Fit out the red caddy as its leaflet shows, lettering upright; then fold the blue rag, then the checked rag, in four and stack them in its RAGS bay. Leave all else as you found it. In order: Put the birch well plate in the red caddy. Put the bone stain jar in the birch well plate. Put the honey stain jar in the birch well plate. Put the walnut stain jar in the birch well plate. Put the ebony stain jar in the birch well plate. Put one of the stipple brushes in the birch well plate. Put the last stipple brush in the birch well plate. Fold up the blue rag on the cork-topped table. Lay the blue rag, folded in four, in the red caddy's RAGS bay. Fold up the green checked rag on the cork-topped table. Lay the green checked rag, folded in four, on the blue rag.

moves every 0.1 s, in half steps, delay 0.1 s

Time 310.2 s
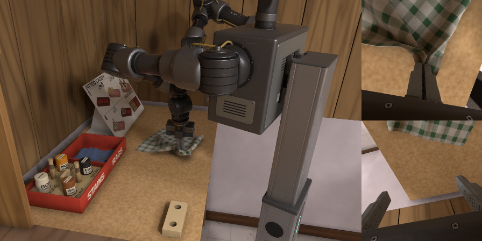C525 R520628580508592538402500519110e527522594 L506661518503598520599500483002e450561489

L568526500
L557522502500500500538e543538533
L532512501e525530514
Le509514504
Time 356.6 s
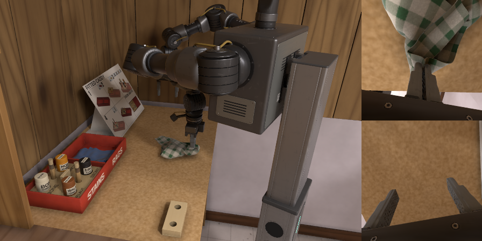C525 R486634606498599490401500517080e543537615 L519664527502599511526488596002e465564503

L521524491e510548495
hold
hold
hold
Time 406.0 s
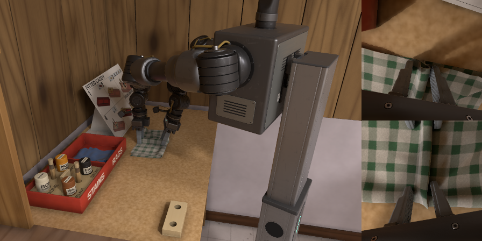C525 R483672550466594496488500599027e528571600 L457672553500600500513500599026e464573500

hold
hold
hold
R500502500501500498490 L500504500500500500490
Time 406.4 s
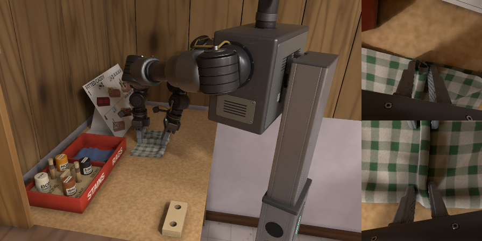C525 R483672550466594495488500599022e528571601 L457672553500600500513500599022e464573500

R500502500501500498490 L500504500500500500490
R501502498500500500497 L498502499500500500495
R500502500
hold
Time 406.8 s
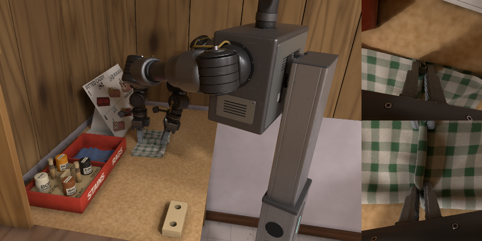C525 R482672550466594496488500599010e528571600 L457672553500600500513500599011e464573500

hold
R500502500500500500495 L500504500500498500494
R500502500500500500495
L497502501500500500495
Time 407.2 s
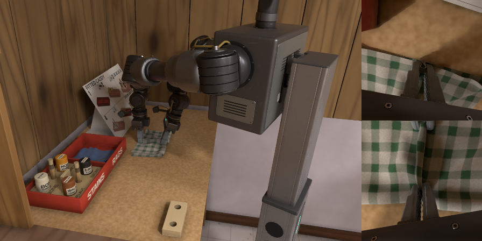C525 R482672550465594496488500599005e528571600 L457672553500600500513500599010e464573500

R503500499 L497500501500500500495
L497500501500500500495
R503498499501500498490 L496500499
R503496499 L496496499
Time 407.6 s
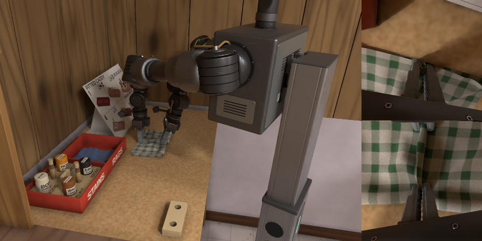C525 R482672550465594496488500599005e528571600 L457672553500600500513500599009e464573500

R503488499 L496488499
R503480499 L497478501
R503476499 L497474501
R503478499e494476500 L498476499
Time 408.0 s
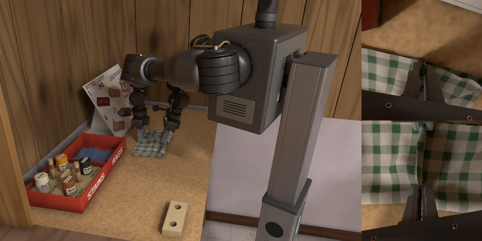C525 R482669550466594496488499599004e528569601 L457670553501600500513500599009e463571500

Re496482500
L496494499
hold
hold
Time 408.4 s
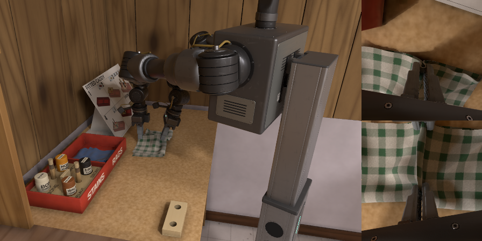C525 R482666550466594496488500599004e527566601 L457667553501600500513500599009e462569499

hold
R501474498 L496474499
R501450496 L497450497
R500436496500498500500 L496432494
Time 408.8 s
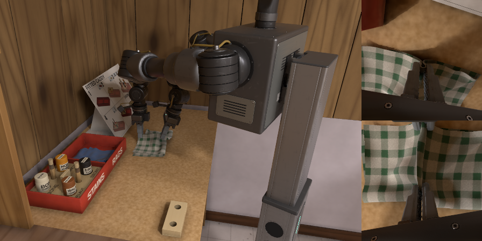C525 R482663550466594496488500599004e527565601 L457664553500600500513500599009e461568499

R500436494 L498430495
R500430496499498502500e499442504 L495428496
R497430497e497438501 L495428496
R497428497 L493424497502500501500
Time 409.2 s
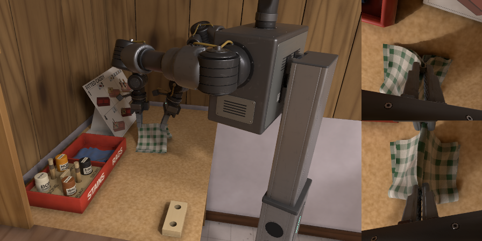C525 R482649549465593495487500599004e527555602 L457650552500600500513500599009e457559496

R493426495 L489420496e484430485
R493424495499498502500 L489420494502500501500e490424486
R493424495 L489420496502500501500
R494434498 L491430496
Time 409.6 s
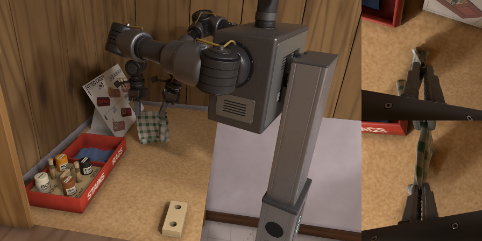C525 R480634548464593495486500599004e527542602 L455635551500600502513498599009e454545493

R494446498 L492442499503498499500
R496472499500500500500 L493468497
L494486498
R500500500
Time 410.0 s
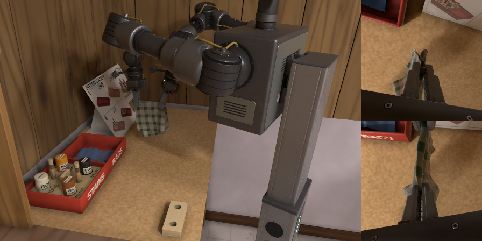C525 R479625548463593495486500599004e529534601 L454625551501600503513497599009e453538490

R502500501
hold
hold
R480492486501500503500 L475488488502502501500
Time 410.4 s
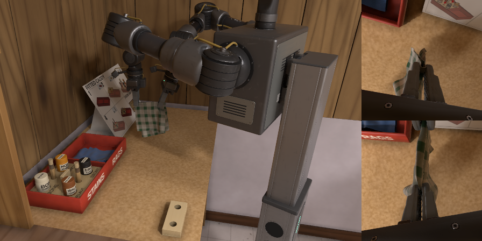C525 R479625548463593495486500599004e529534601 L454625551501600503513497599009e453538490

R454482474500500506500e477484470 L451478477504504500500
R434476465499500508500e470484461 L430472469506504500500
R428474464499500508500 L425474467508504501500
R427478468499502508500 L421478470508504501500
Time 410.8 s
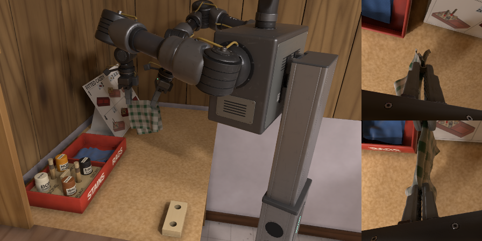C525 R470621543460591494487500599004e525532597 L445621547501600506515494599009e449535485

R429482473499502508500 L426482476508504501500
R436488478499500508500 L432486483506502500500
R440492484500498506500 L435490484504500500500
R441498486500498506500 L435494486504498500500
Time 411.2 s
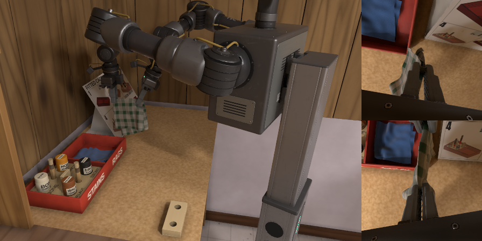C525 R455618538455589494487500599004e519532589 L430618542502599511517489598009e444534477

R441500486 L436498489506500502500
R440502488500498504500 L435500490506500502500
R440502490500498506500e482508470 L434500492
R441504493 L434502492504498500500
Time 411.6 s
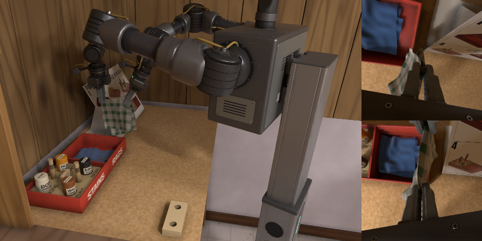C525 R443618535453588494486500599004e515535583 L418618540503599514517486597009e443535475

R443504493498498506500 L436502493506500500500
R447504493 L440502494
R453504493500498504500 L447502493504500501500
R472502494 L467500496
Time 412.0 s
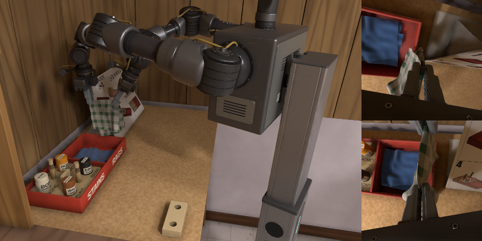C525 R431619534450586492486501599004e511538577 L406619538504599517518483597009e444538479

L485498499
hold
hold
R502500501500500500500 L496498500
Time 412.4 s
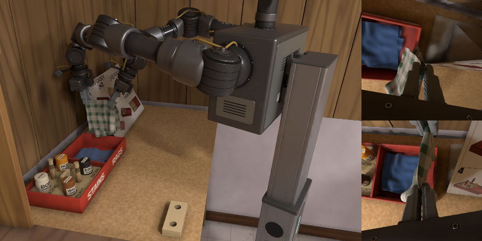C525 R428619534449586493485500599004e510539574 L404619538504598518518482597009e445540480

hold
hold
hold
hold
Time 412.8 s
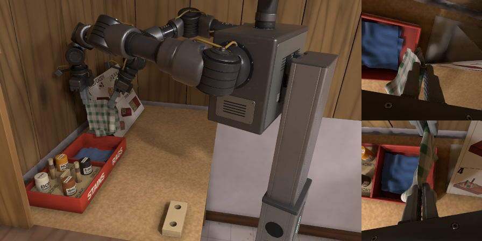C525 R428619534449586493486500599004e510539574 L403619538504598518518482597009e445540481

hold
hold
hold
hold
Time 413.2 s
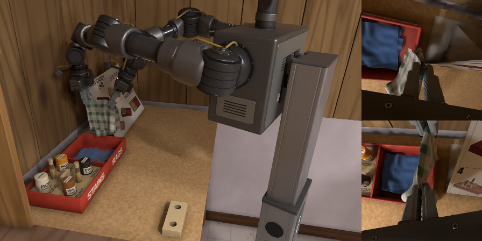C525 R428618534449586493486500599004e510539574 L403619538504598518518482597009e445540481

hold
hold
hold
hold
hold
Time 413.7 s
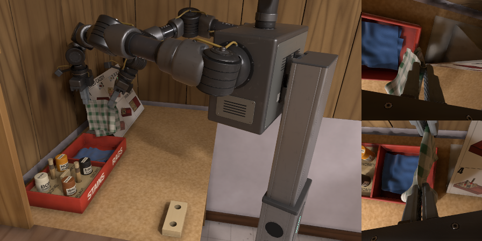C525 R428618534449586493486500599004e510539574 L403619538504598518518482597009e445540481

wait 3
R504514501504508501500 L497506501
R503526503508516501500 L497514503502498501500
R501534503510520502500 L495520502
R499534502510520502500 L493520502504498501500
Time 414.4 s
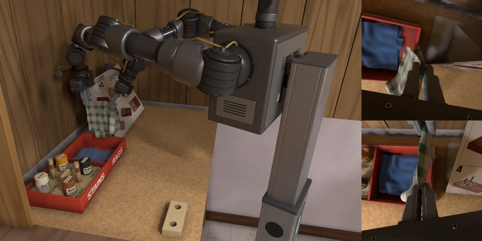C525 R428621534448586497491498600004e509540572 L404620539504598518517482597009e445541481

R501532503511520500500 L495518502
R503526503509518499500 L495516502
R504516501506512500500 L497510503
hold
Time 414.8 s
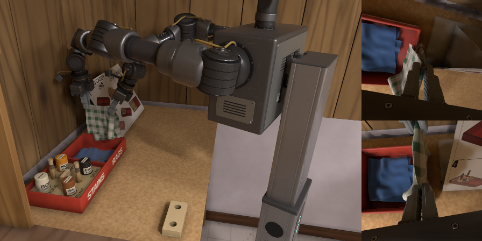C525 R428627535448585510505491600004e506544566 L403624539504598519517480597009e445544481

hold
hold
R503502499
hold
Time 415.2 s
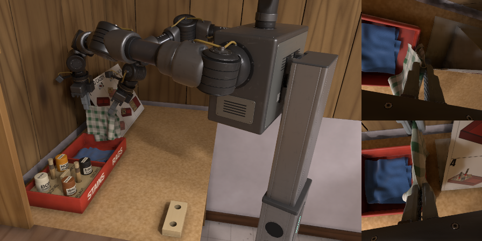C525 R428628535448585512507490599004e506545564 L403625539503598519517480597009e445544481

hold
hold
hold
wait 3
R503518503e499504497 L497514501
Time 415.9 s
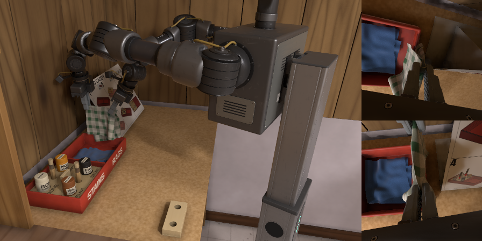C525 R428628535448585512507490599004e506545564 L403625539504598519517480597009e445544481

R502536505 L496532505
R503544503 L496540505
R503544503 L497540503
R503540497 L497538501
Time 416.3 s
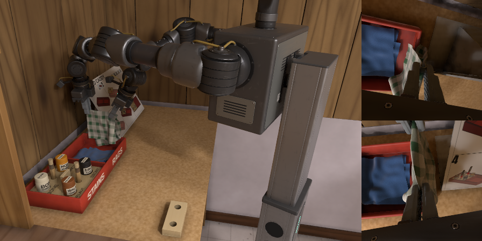C525 R428634536448585512507490599004e506548564 L403632540504598519517481597009e446549483

R502538490500498500500e500544500 L496538494
R499534480499496502500 L493532480
R498530471497496503500 L491526467497500501500
R496526460494492504500 L490522458496500500500
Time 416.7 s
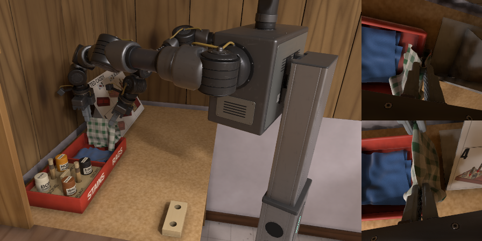C525 R428641533448585511505491599004e505555564 L403639538503598519517481597009e445554482

R496528454494488504500 L490524453493498502500
R496530449494484504500 L489528451492498503500
R495530447494480504500 L487530448492500503500
R495532447493480506500 L486532446490500503500
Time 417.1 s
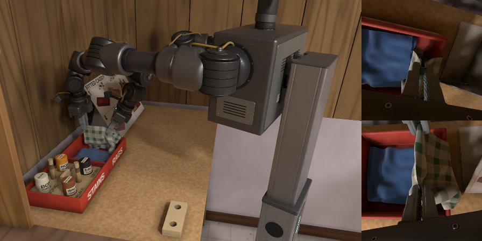C525 R426647524445583502497495600004e505561561 L401645528502599514517486598009e441555476

R495536445493482508500 L486536446490500503500
R495536445495484509500 L487538448490500503500
R495534447495486509500e503546480 L489536451492500503500
R496534449495490507500e509552482 L487534450492498503500
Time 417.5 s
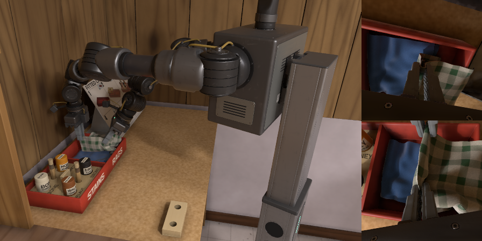C525 R424653513441580492485498599004e505567558 L399653518502600508517492598009e439558471

R497532452497492507500e510554480 L488532453493498502500
R498530454497494507500 L488530457493500502500
R498524459498496506500e507538477 L489524462495500502500
R499522463500496506500e508538478 L488522463495500502500
